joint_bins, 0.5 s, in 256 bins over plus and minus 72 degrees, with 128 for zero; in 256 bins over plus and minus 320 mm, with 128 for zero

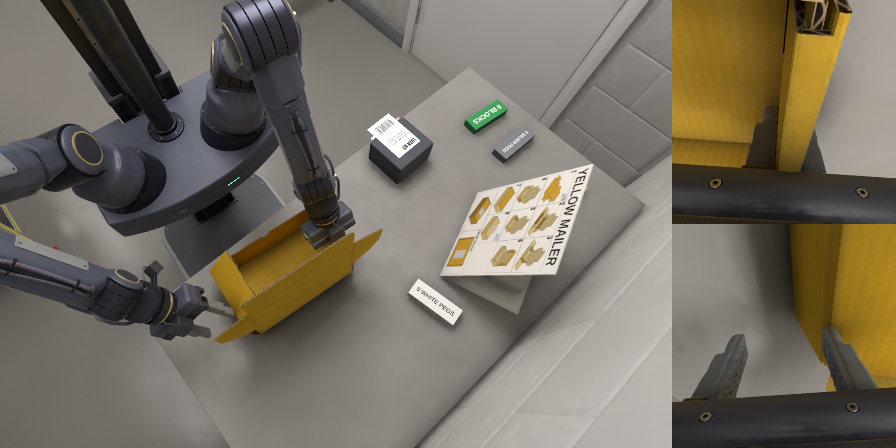R joints 24 31 22 122 -26 7 21, 461 -145 83, 38 41 -83, 3 89 45, 60. L joints -29 46 -31 120 -11 -1 17, 466 164 20, 36 -1 -93, 2 100 0, 9. Torso joints 509. Base. Camera 730 -33 964, -31 23 -92, 59 80 0

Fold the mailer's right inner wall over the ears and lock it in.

105 129 117 128 133 123 138 133 128 128 128 128 128 128 128 20 128 128 128 128
